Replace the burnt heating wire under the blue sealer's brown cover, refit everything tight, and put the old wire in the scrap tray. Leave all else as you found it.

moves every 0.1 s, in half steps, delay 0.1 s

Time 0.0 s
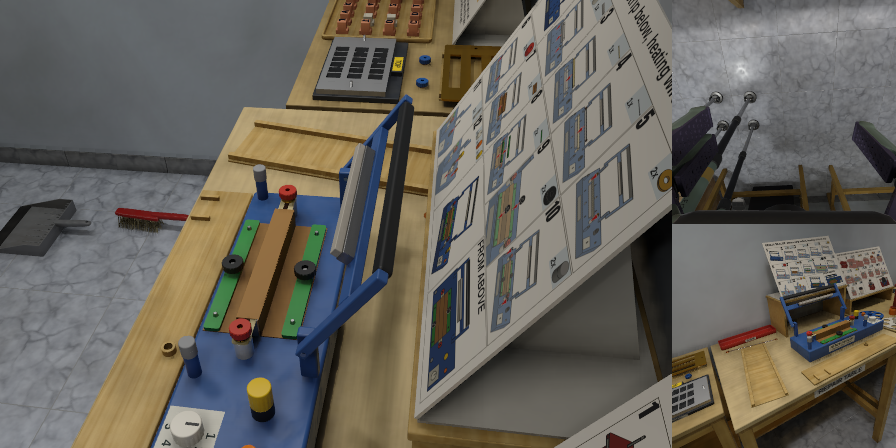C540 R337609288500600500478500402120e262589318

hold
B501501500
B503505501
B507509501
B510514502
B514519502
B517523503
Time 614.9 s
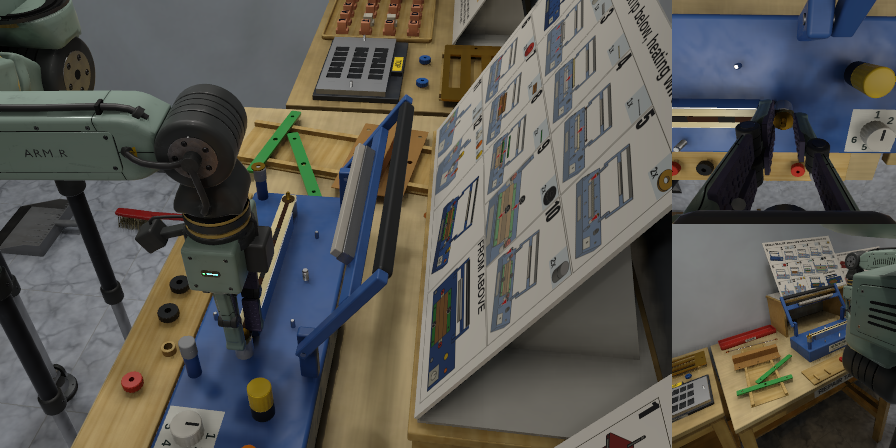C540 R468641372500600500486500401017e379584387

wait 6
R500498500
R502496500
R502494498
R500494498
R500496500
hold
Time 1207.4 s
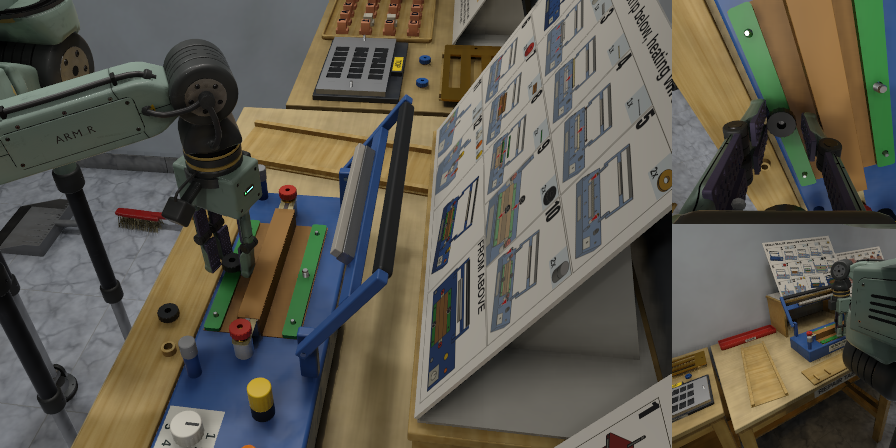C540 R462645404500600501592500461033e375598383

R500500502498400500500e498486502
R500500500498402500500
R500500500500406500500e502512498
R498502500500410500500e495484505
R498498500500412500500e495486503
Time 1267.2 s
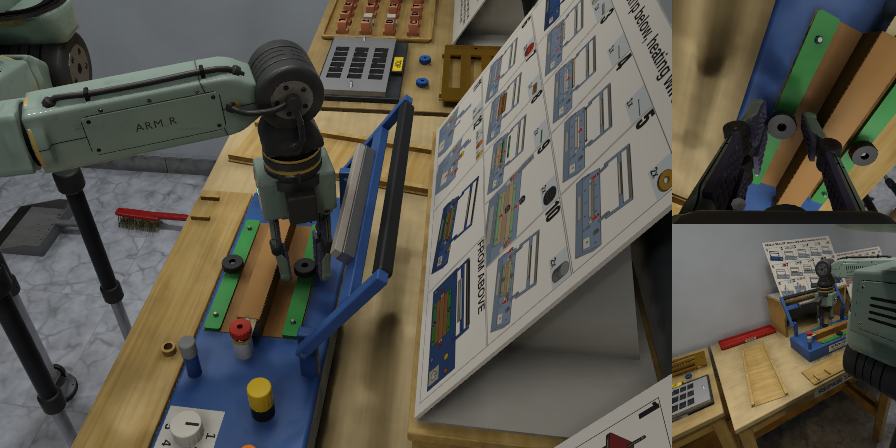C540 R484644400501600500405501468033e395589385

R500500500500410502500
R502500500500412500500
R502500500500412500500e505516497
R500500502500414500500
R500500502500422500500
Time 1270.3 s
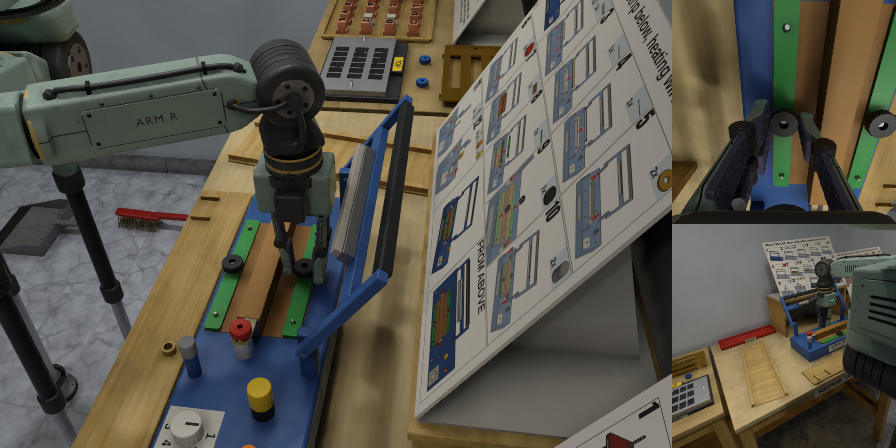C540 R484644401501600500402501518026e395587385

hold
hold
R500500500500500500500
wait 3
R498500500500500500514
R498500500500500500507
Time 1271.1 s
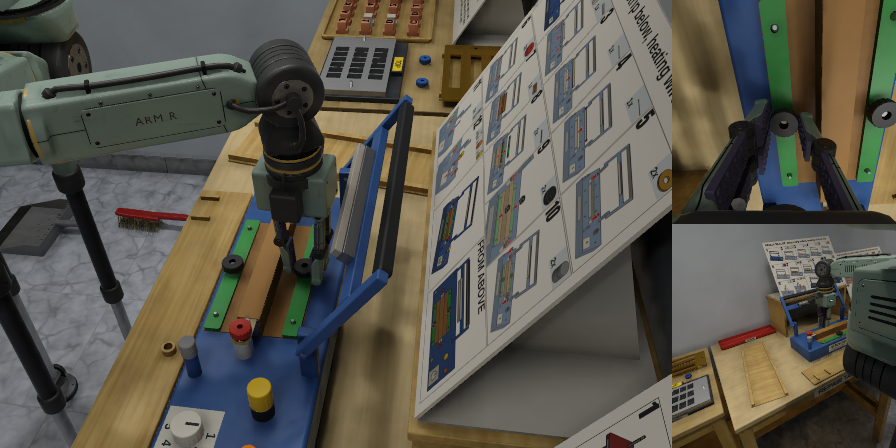C540 R484644401501600500403501524026e395586385

hold
hold
R500500500500490502500
R498500498500462502500
R497502497500438500500e499516496
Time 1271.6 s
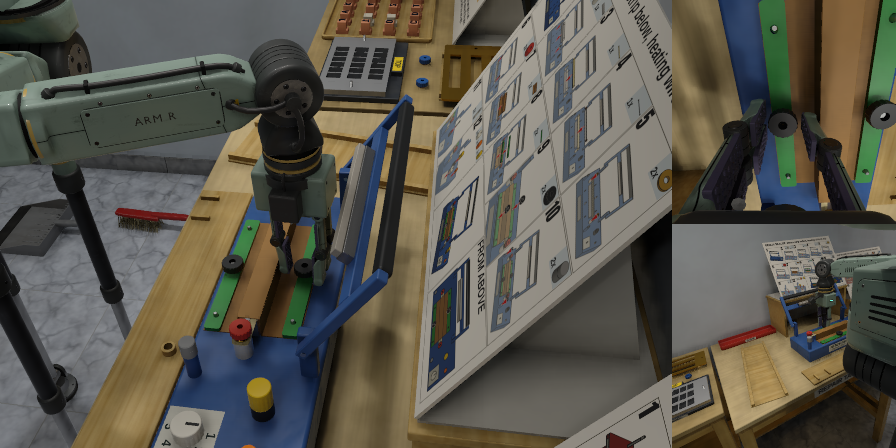C540 R484644401501600500402501521033e395587385

R497502497500424500500
R500500500500420500500e503518497
R500500500500416500500
R500498500500410500500e505518495
R502500500500410500500
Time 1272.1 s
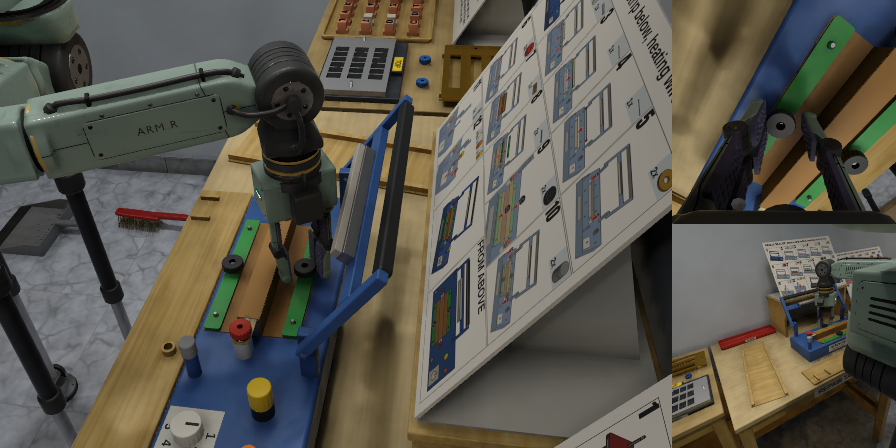C540 R484645401500600501412500453033e395592384

R502502500500412500500e505516497
R502502500500414500500
R500498500500420500500
R500500500500426500500e502510498
R500502500500440500500
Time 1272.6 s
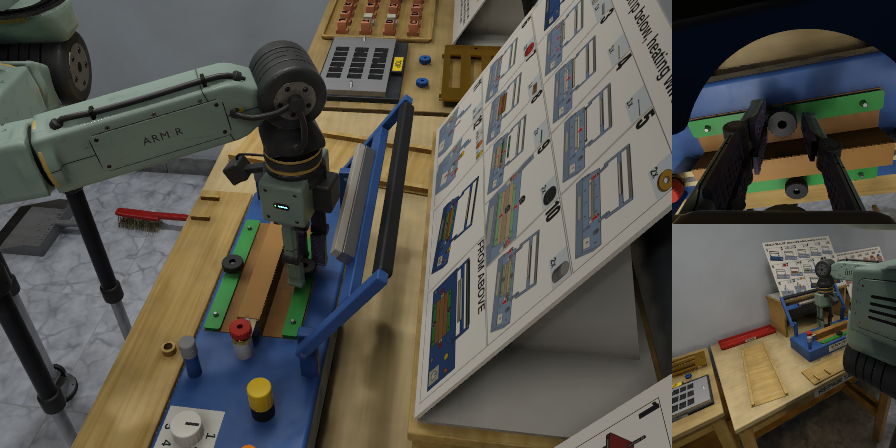C540 R484644401500600501474501403033e396597383

R500500500498470500500
R500500500498492500500
hold
hold
R500500500500500500489
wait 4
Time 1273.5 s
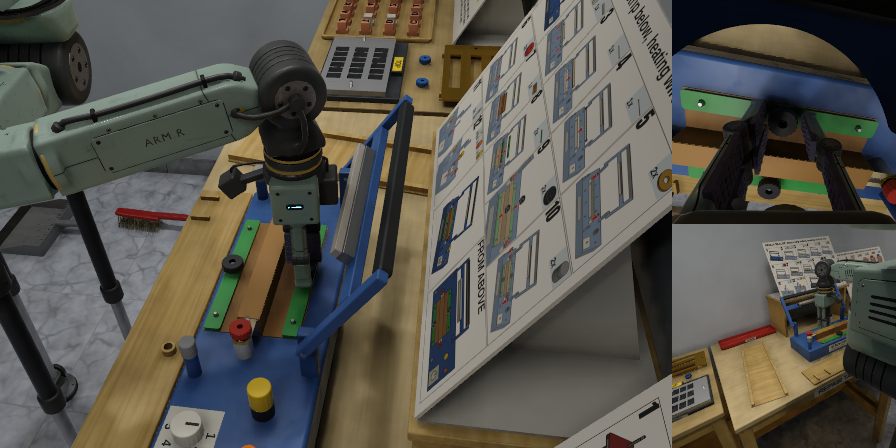C540 R484645401500600500502500400033e397598383

hold
hold
hold
hold
hold
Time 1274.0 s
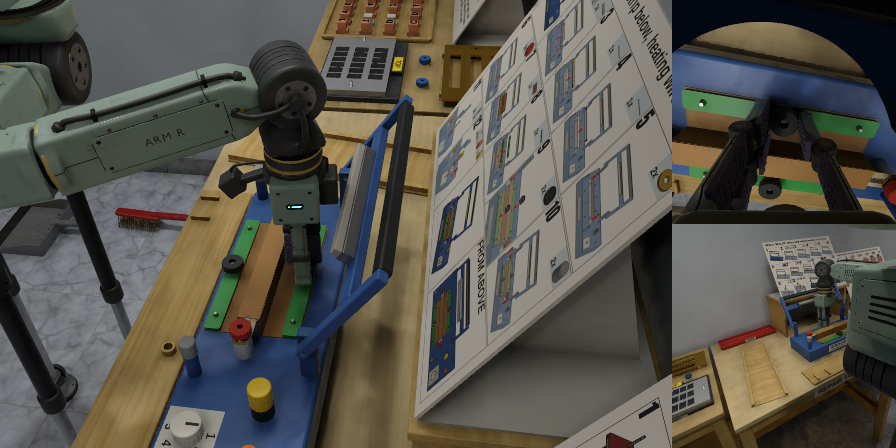C540 R484645401500600500502500400026e397598383

R500500498500530500500
R500500498500560500500
R500500498500576500500e497484503
R500500498500582500500
R501500496500586500500e497480503
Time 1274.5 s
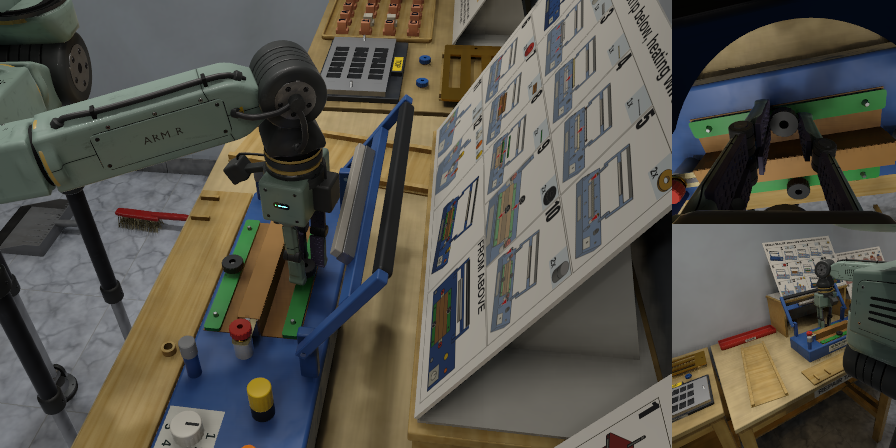C540 R484645401500600501459501409026e396596383

R501500496500590500500
R501500496498590500500e497478503
R500500498498592502500
R501500496498588502500e499478506
R501500496500586500500
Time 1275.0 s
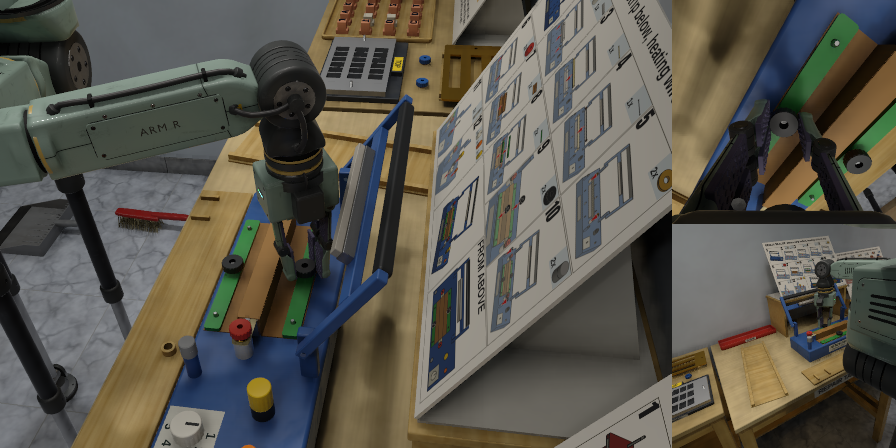C540 R484645401500600501405501469026e396592384

R499500496500580500500e497478505
R498500498498568502500
R498500498498542502500
hold
hold
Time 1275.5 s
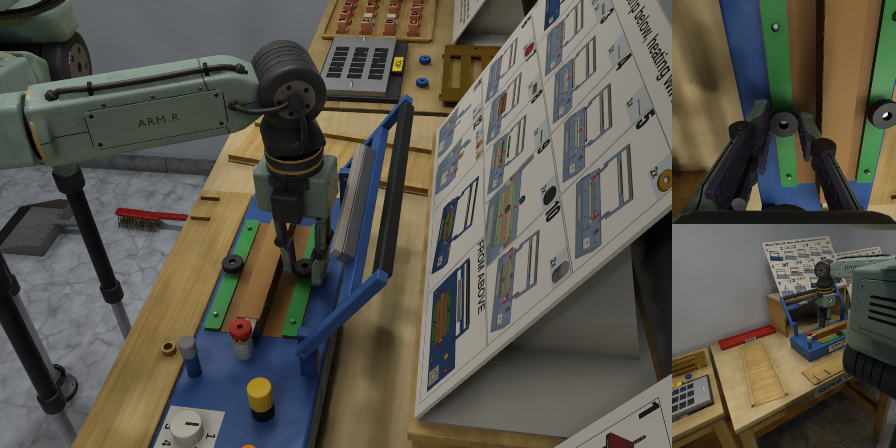C540 R485645401501600500403500524026e395587385

R500500500500500500500
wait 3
R500500500500500500514
R500500500500500500507
hold
R500500500
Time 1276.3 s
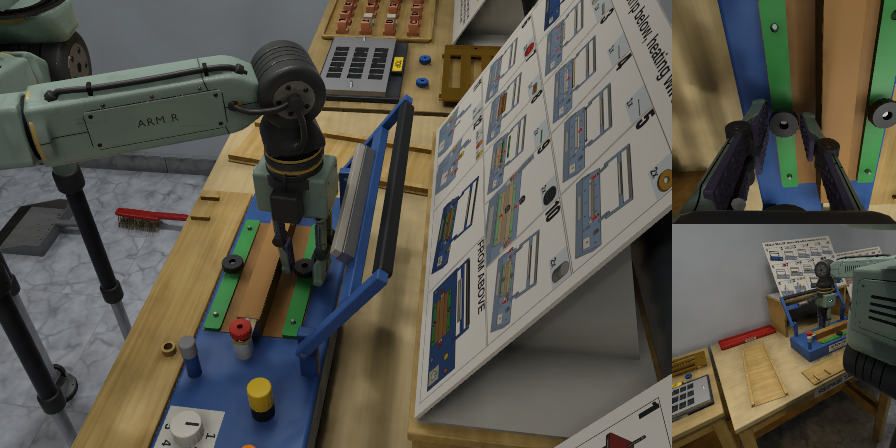C540 R484645401501600500403501524033e395587385

R500500500500498500500
R498500500500478500500
R498500500500450500500
R500500498500430500500e503516497
R502500498500420500500
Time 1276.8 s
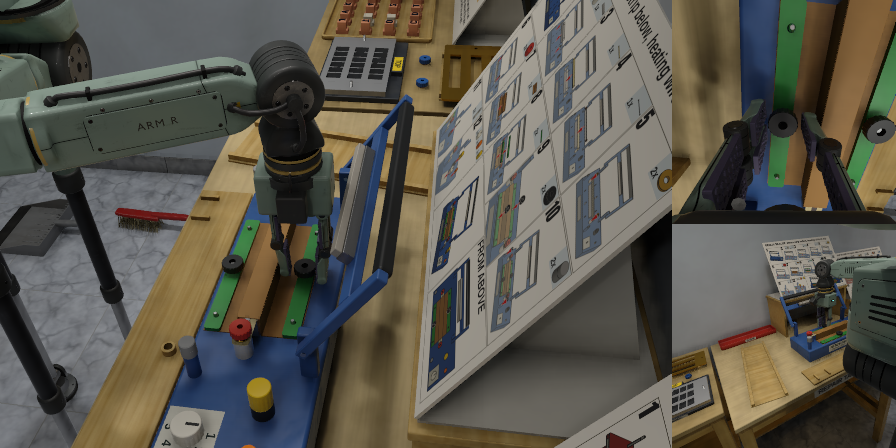C540 R484645401501600501400501499033e395589385

R500500500500414500500
R498500502500412500500e503516497
R500500500500410500500
R500500500498412500500
R500502500498414500500e505514497
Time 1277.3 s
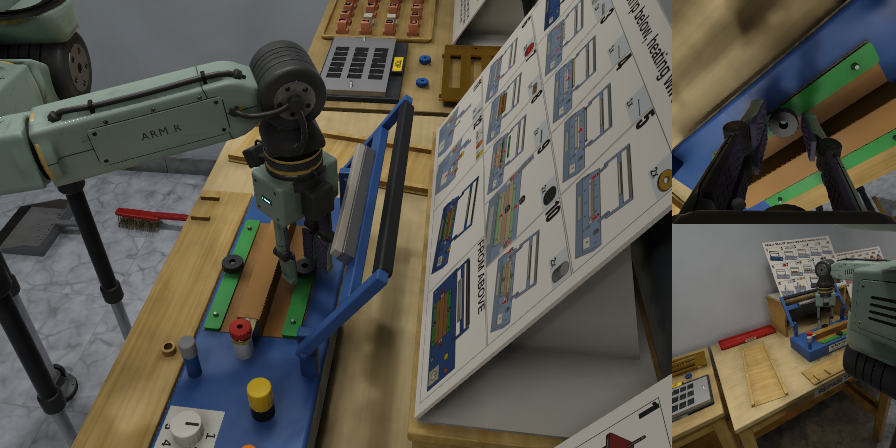C540 R484645401500600501433501426033e396594384

R500500500500416500500
R500500500500422500500
R500502500500430500500e504510499
R500500500500452502500
hold
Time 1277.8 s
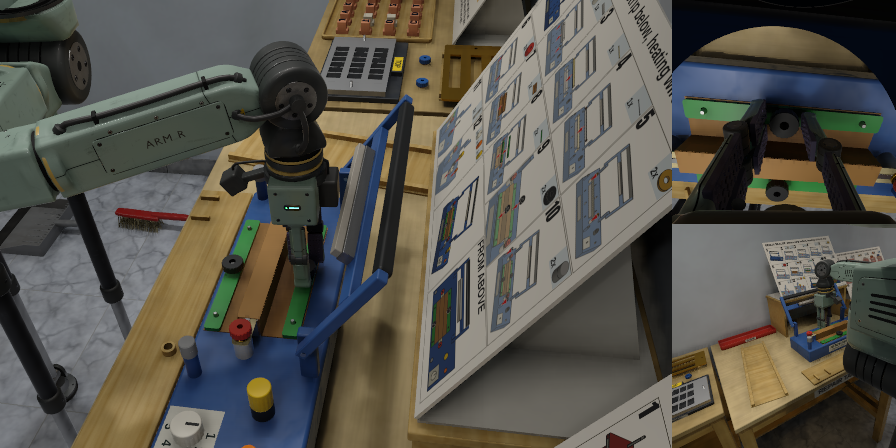C540 R484645401500600501498501400033e397598383

R500500500500498500500
hold
R500500500500500500490
hold
hold
hold
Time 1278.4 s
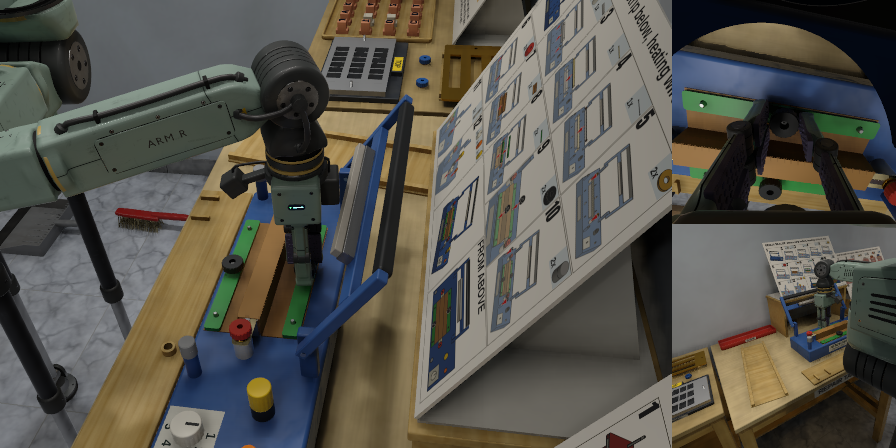C540 R484645401499600500502500400027e397598383

hold
hold
R500500500500500500496
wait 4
R500500500500530500500
R500500502500560500500e496490501
R500500502500576500500
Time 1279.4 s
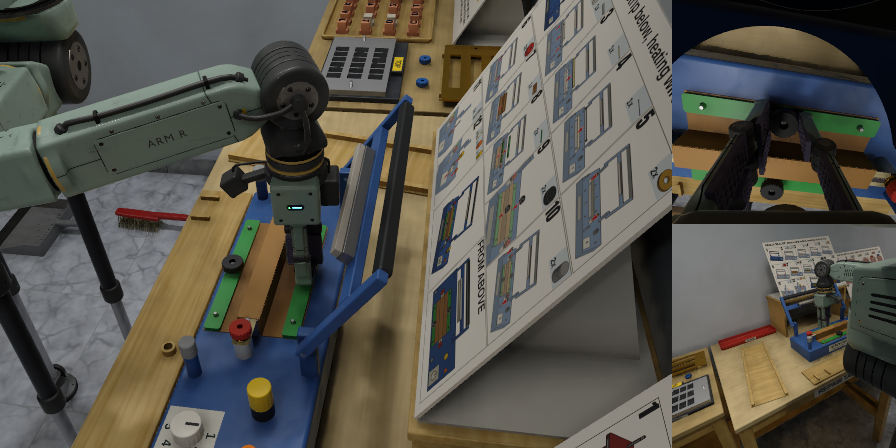C540 R484645401499600501494501400026e397598383

R500500502500580500500e495484503
R500500502500586500500
R500500502500588500500e495480503
R500500502500588500500
R500500500500588500500
